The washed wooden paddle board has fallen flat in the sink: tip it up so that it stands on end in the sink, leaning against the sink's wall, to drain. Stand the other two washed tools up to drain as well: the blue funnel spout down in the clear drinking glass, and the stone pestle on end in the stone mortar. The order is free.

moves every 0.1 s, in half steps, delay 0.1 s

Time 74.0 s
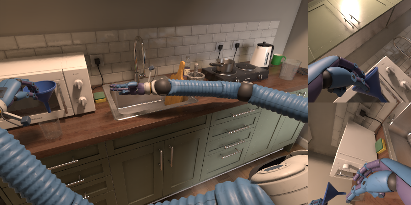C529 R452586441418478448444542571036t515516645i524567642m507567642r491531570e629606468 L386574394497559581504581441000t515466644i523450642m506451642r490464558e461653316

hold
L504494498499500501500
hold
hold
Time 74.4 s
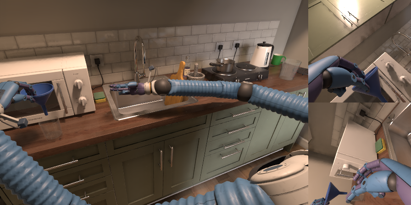C529 R452586441418478448444542571036t515516645i524567642m507567642r491531570e630606468 L385575394496560580503580440000t515466644i523450642m506451642r490464558e461653315

R503496497 L502524504497500497500
L498552509494500495500
L499566507494500495500
L500562503
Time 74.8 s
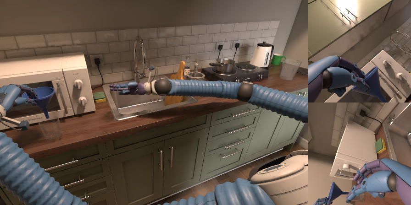C529 R452586441418478448444542571036t515516645i524567642m507567642r491531570e629606468 L384581395497562578504578438000t515466644i523450642m506451642r490464558e462655314

L501560499
L504558498
L504546498
L504532498
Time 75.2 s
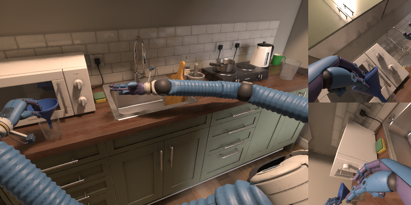C529 R452586441418478448444542571036t515516645i524567642m507567642r491531570e630606468 L384595395498563578505578437000t515466644i523450642m506451642r490464558e467663314

L501522499
L501518499
L503510500
L504500498
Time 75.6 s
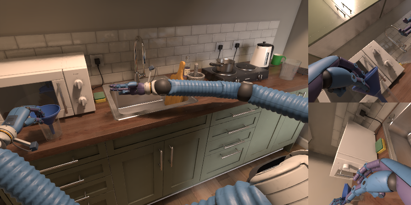C529 R452586441418478448444542571036t515516645i524567642m507567642r491531570e629606468 L384602395498563578505578437000t515466644i523450642m506451642r490464558e470667313

hold
Lt501483498
hold
Lt501492499i499504499m500504498
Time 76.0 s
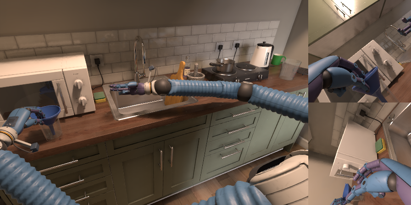C529 R452586441418478448444542571036t515516645i524567642m507567642r491531570e629606468 L384602395498563578505578437000t515465644i523450642m506451642r490464558e470667313

Lt501500500i500500501m500501500
Lt500501500i500499500m500499500
hold
Lt500500501i500499499m500499499
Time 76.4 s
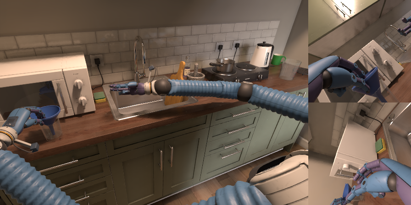C529 R452586441418478448444542571036t515516645i524567642m507567642r491531570e629606468 L384602395498563578505578437004t515468644i523448643m506450643r490464558e470667313

Lt500501500i500499499m500499499
Lt500505501i500494500m500495500r500500501
Lt500511500i500491500m500491500r500502506
Li500492500m500490500r501504508
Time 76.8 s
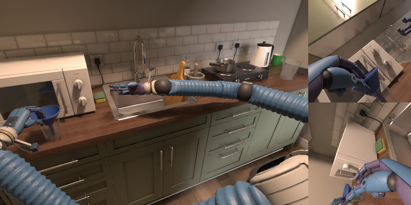C529 R452586441418478448444542571036t515516645i524567642m507567642r491531570e629606468 L384602395498563578505578437010t515471645i523444642m506446642r490464558e470667313

Lr501504508
Lr501502506
Lr500500504
Lr500500503
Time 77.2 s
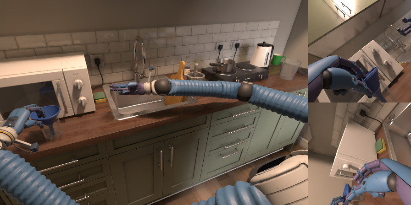C529 R452586441418478448444542571036t515516645i524567642m507567642r491531570e629606468 L384602395498563578505578437026t515479645i523438642m506438642r492469568e470667313

hold
hold
L504464484t500505500i500496500m500496500
L503434470t500508499i500492500m500493500e479466497
L504416460t500511499i500490500m500490500e471456493
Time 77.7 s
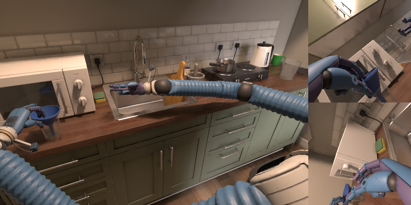C529 R452586441418478448444542571036t515516645i524567642m507567642r491531570e629606468 L384600394498563578505578437028t514480645i523437642m506437642r491469570e469666313

L507418460t500511499i500489500m500489500e473458488
L508416456t500511499i500490500m500490500e472456483
L512410449e472452480
L515404440
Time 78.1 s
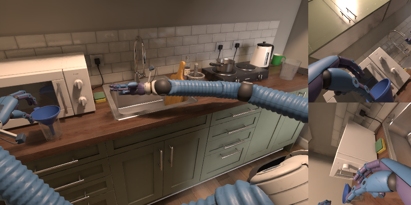C529 R452586441418478448444542571036t515516645i524567642m507567642r491531570e630606468 L385582385498563577505577437057t514495643i523422642m506422642r491469570e462655309

L517410443
L513440463
hold
hold
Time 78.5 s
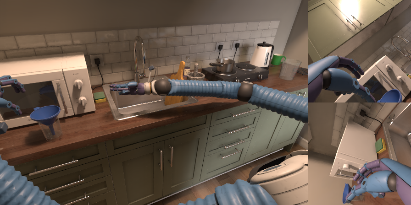C529 R452585440418478448444542571036t515516645i524567642m507567642r491531570e630606468 L387568376497563578505578437061t514497643i523421642m506421642r491469570e459648305

L503496500
hold
R504494498
L504494498
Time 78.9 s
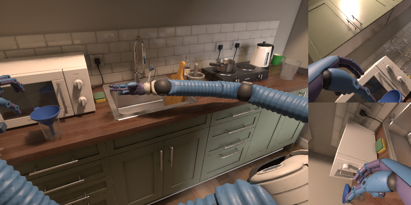C529 R452586440418478448444542571036t515516645i524567642m507567642r491531570e629606468 L387568375498563578505578437061t514497643i523421642m506421642r491469570e459648305

hold
hold
hold
L504494498
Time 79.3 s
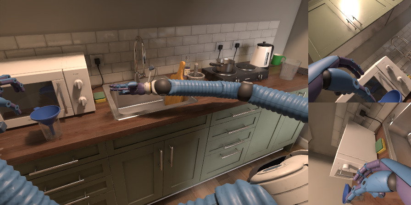C529 R452586441418478448444542571036t515516645i524567642m507567642r491531570e630606468 L387567376498563578505578437061t514497643i523421642m506421642r491469570e459648305

hold
hold
hold
hold
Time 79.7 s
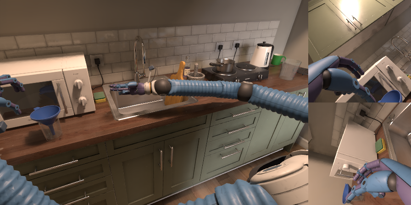C529 R452586441418478448444542571036t515516645i524567642m507567642r491531570e630606468 L387567376498563578505578437061t514497643i523421642m506421642r491469570e459648305

done
